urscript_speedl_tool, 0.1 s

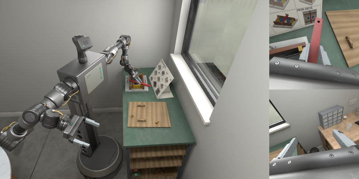R -204 673 497, 93 31 -20, -21 1 -98, 110. L 64 1097 1508, 63 71 -31, -43 -1 -90, 27. Base. Camera 1229, 0 62 78, 100 0 0

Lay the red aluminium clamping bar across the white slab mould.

speedl(in_tool([0.000, 0.000, 0.000, 0.00, 0.00, 0.00]), a=5) # right
rq_move(0) # right
speedl(in_tool([-0.106, -0.235, -0.095, 0.55, -0.01, -0.57]), a=5) # left
rq_move(255) # left
set_base([0.000, 0.000, 0.00])
